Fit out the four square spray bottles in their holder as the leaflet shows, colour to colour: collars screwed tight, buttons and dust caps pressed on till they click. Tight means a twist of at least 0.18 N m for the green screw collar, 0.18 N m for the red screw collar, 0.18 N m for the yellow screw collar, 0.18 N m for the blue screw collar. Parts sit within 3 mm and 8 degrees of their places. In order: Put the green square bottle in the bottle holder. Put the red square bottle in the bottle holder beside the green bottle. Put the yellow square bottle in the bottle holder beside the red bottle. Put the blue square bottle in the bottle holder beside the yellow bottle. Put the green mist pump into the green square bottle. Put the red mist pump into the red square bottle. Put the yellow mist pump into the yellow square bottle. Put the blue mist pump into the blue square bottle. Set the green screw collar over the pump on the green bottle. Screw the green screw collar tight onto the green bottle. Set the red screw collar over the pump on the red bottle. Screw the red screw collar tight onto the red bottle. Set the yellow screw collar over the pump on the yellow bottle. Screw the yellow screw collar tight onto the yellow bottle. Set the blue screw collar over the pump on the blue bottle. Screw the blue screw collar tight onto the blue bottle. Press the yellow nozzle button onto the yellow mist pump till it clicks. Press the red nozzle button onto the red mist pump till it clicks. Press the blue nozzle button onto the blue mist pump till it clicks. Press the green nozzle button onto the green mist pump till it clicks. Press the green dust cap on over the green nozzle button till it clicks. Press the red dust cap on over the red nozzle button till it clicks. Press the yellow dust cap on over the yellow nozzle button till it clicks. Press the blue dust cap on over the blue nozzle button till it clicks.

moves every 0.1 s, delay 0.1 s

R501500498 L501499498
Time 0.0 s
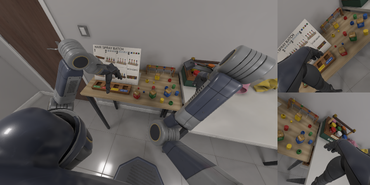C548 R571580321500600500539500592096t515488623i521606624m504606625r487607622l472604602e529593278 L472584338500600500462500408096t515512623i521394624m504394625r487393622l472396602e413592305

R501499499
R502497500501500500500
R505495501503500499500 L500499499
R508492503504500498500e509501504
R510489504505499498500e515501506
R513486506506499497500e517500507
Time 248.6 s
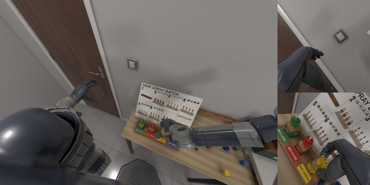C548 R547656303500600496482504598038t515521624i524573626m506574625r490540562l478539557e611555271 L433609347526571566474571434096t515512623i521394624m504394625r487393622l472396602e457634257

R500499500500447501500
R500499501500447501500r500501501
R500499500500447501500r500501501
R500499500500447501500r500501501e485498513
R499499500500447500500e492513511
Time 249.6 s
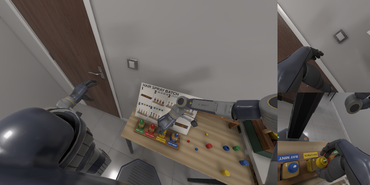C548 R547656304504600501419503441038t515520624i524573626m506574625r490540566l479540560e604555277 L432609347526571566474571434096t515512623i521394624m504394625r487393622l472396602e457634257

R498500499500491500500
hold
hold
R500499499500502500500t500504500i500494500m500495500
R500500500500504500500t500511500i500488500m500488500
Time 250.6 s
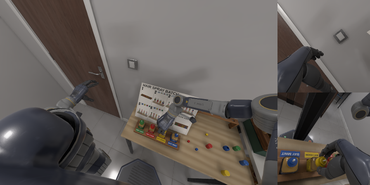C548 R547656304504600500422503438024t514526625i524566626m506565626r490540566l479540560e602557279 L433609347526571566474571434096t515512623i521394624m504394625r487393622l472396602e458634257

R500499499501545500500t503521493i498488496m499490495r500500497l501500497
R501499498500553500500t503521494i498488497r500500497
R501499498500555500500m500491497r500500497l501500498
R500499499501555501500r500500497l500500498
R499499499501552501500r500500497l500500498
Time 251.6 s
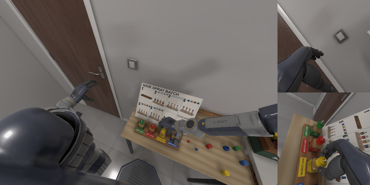C548 R547656304500600496435503576021t513528624i524564626m506564625r491541557l479541553e607541272 L433609347526571566474571434096t515512623i521394624m504394625r487393622l472396602e458634257

R499499499501529500500e502514502
R499499500501542500500e511534498
R500500499500551500500t505521494r500502499e511548499
R501500497499554500500
R499500498500555499500e483546516
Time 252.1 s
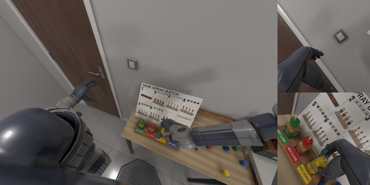C548 R547656304497600497502504600021t514528624i524564626m506564625r490542556l478542551e609554272 L432609347526571566474571434096t515512623i521394624m504394625r487393622l472396602e457634257

R498500499500555499500e475543518
R498500499500555500500e471540515
R498500499500555500500
R498500498500540500500
R499500498500518500500
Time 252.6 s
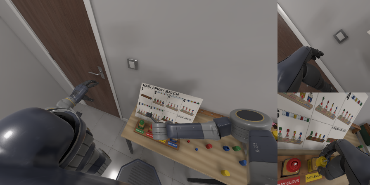C548 R546657303496600499586504551021t514528624i524565626m506563625r490543556l478542551e598577279 L433609347526571566474571434096t515512623i521394624m504394625r487393622l472396602e458634257

hold
hold
R499499500501501500500t503520493
R499499500500504500500t502510498i499494499m500496499e498499502
Rt500499500i500501500m500501500
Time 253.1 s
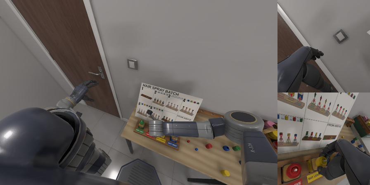C548 R546657303497600500590503543021t514528624i524565626m506563625r490543556l478542551e595581279 L432609347526571566474571434096t515512623i521394624m504394625r487393622l472396602e458634257

R500500500500488501500t500498500i500502500m500502500
R500500500500469501500t501498500i500503500m500503500e515479497
R502500500501456500500t500497500i500503500m500504500
R502499499501451500500t500493500i500507500m500508500r500499502l500499501e524465490
R501499499500450500500t500495500r500499504l500499503
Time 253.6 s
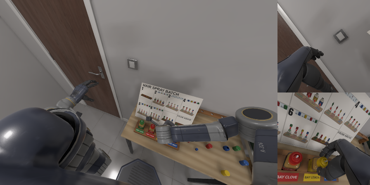C548 R546657303497600498561503580030t514524624i525569626m506568626r490543556l478542551e600573278 L433609347526571566474571434096t515512623i521394624m504394625r487393622l472396602e458634257

R501499498500450500500i499503500r500497505l500499503
R501499499500449501500i499500499r500499506l501499505
R501499500500449501500t501500500e516461483
R501499500500449500500r500500504l500500503
R500499500500450500500r500500502l500500502
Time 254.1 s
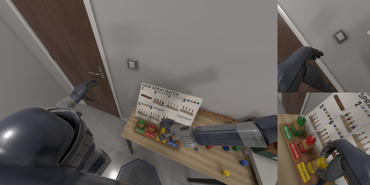C548 R547657303500600496469504595039t515520624i524573625m506574626r490541564l479540557e612554270 L432609347526571566474571435096t515512623i521394624m504394625r487393622l472396602e457634257

R500499500500450501500r500500502
R501500501500449501500r500500501
R501500501500449501500l500500501e485494512
R499499500500450501500m500499500e491507510
R499499499500450501500l501499501e497520508
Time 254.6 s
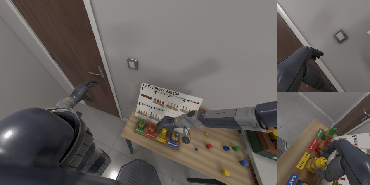C548 R547657304503600498404503528039t515520624i524573625m506574626r490540566l478540559e606542272 L433609347526571566474571434096t515512623i521394624m504394625r487393622l472396602e458634257

R500500499500453500500e501530506
R501500500500472499500
R501500500499491499500
hold
hold
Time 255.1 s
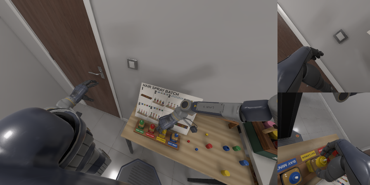C548 R547657304504600499404504474038t515520624i524573625m506573625r490540566l479539560e605550275 L432609347526571566474571434096t515512623i521394624m504394625r487393622l472396602e457634257

R500500499500502500500t500504500i500497500m500495500e506506496
R500500499501504500500t500505500i500496500
R500500499501505501500t500505500i500496500m500495500
R501499498500505500500t500504500i500496500m500495500e506504495
R500499498500507500500t500504500i500496500m500495500e505501495
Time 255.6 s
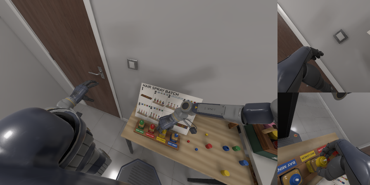C548 R547657304504600499402503479028t515525624i524569625m506567626r490540566l479539560e607552274 L432610347526571566474571434096t515512623i521394624m504394625r487393622l472396602e458634257

R499499499500512500500t500504500i500496500m500494500
R500499499500528500500t500499500i500496500m500500499
R500499499500545500500t501507498i500498499m500496498
R500499499500553500500t502521494i499492498m500491496r500500497l500500498
R500499499501555500500t504533488i498487496m500485494l500500497
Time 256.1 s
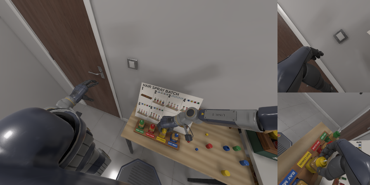C548 R547656304503600497405504532023t515526624i524565625m506564625r490540566l479539560e611547269 L432609347526571566474571434096t515512623i521394624m504394625r487393622l472396602e457634257

R499498500501555501500t505535486i497485495m499483493r500500497l501500497e486486510
R499498501501554501500i497483494m499482492r500500497l501501497e493506508
R500499500500552499500r500500497e508530500
R501500498500549499500r500500497l500500498e518553492
R501500497500542499500r500500497l500500498e513558492
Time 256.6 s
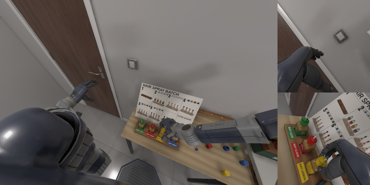C548 R547656304499600496477503597020t515529624i524565625m505564625r490540561l479540555e609547271 L433609347526571566474571434096t515512623i521394624m504394625r487393622l472396602e458634257

R500500497500537499500
R499500499500535500500r500501497l500501498e488533509
R498500500500534500500
R498500500500534500500
R499499500500534500500t508534486r499501499l500501499e480527510
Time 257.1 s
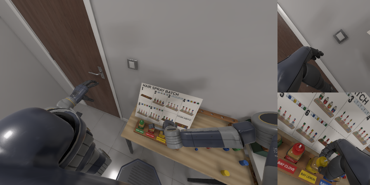C548 R547657303496600498545504589020t511529624i524564625m505564625r490541557l479540552e608571272 L433610347526571566474571434096t515512623i521394624m504394625r487393622l472396602e458634257

R500499499500534499500t511534486m500481491
R500500498499533499500t514533486r500501499l500501499e479518510
R499500498499525500500t516533486r500502499
R499499498500517500500t519533486m498480491e491507504
R500499498500495500500 L500499498
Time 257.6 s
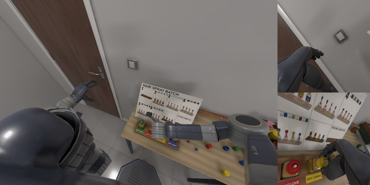C548 R547657303496600500585503553018t504530623i524562624m507565625r490543556l478542551e598582276 L433610347526571566474571434096t515512623i521394624m504394625r487393622l472396602e458634257

Rt522533486
hold
hold
Rt520534485i496484494m500482492
Rt514521493i497490496m500489495
R500500500t502504499i500498499m500498499
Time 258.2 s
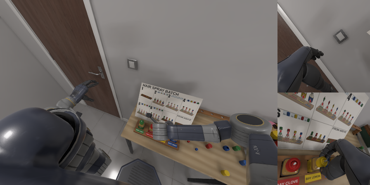C548 R547657303497600499580503559019t508530623i524563625m506563625r490543556l478542551e599581276 L432609347526571566474571434096t515512623i521394624m504394625r487393622l472396602e457634257

Rt500499500i500501500m499501500
Rt501498500i500502500m499502500
Rt502497500i500504500m500503500
R500500499t503494500i500506500m500506500r500499501l500499501
R500496499t506487501i500513501m501511500r500499502
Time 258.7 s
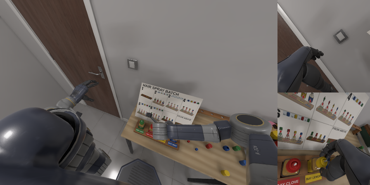C548 R547657304496600499581503559026t507526623i525567625m505567625r490543556l478542551e599581276 L433609347526571566474571434096t515512623i521394624m504394625r487393622l472396602e458634257

R501487499t507489501i499509501r500498506l501498505
R503479498t505494501r500499504l501499504
R506477497t502500500r500499506l501498504
R512480496500498500500t501501500m500501500r500499505l500500504
R525484494500496500500t501501500r500499503e525482484
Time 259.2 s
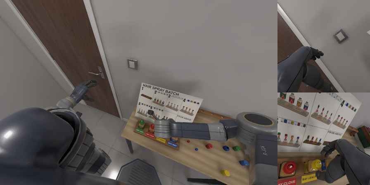C548 R549648303496600499581503559047t514515624i524577626m506577626r490541563l479539556e602578276 L433609347526571566474571434096t515512623i521394624m504394625r487393622l472396602e458634257

R538489492500494500500r500500502l500500502e535477473
R546495490500492500500e540474463
R550499489501489500500e539470455
R551501489501488499500e536471449
R551503489500488499500e530473445
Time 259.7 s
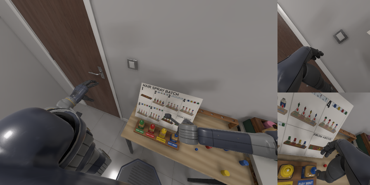C548 R571645299497600499571503571046t515516624i524577626m506577626r490540566l478539559e620565259 L432609347526571566474571434096t515512623i521394624m504394625r487393622l472396602e457634257

R550505488500488500500e522472445
R549506487500488500500e516472446
R549507487501488499500e510480448
R549508488501488499500e507488447
R548507488500488500500e502491453
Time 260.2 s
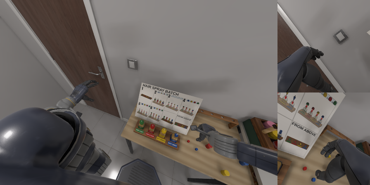C548 R599649293499600499553502585046t515516624i524577626m506577626r490540566l478539559e632551230 L432609347526571566474571434096t515512623i521394624m504394625r487393622l472396602e457634257

R548506489500489500500e499492461
R550508490501489500500e497490475
R550510491501488500500e497487488
R549511491501488499500e498490498
R548513491501488499500
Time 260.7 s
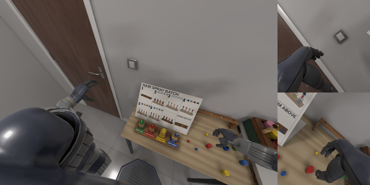C548 R627654288499600499532501595046t515516624i524577626m506577626r490540566l478539559e631545213 L432609347526571566474571434096t515512623i521394624m504394625r487393622l472396602e457634258

R547516489500488500500
R543520489501489500500
R537523491501492500500
R527525492500495500500e503529498
R514522495
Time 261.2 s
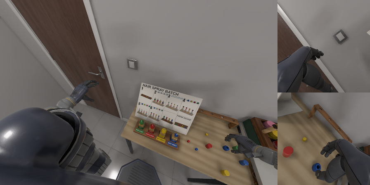C548 R651665283500600500513500599046t515516624i524577626m506577626r490540566l478539559e632550215 L432609347526571566474571434096t515512623i521394624m504394625r487393622l472396602e457634258

R505516497
R500507499
hold
hold
hold
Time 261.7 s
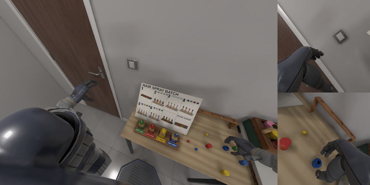C548 R653671282500600499513501599046t515516624i524577626m506577626r490540566l478539559e633559214 L432609347526571566474571434096t515512623i521394624m504394625r487393622l472396602e457634257

hold
R499506499t500503500i500497500m500497500
R498512499500499500500t500504500
R498514500t501512498i499494499m500494498r500500498l500501498
R499513501501499499500t500504499i500497499m500498499r499500500l501500500
R499509500t500498500i500501500m500501500r500500501
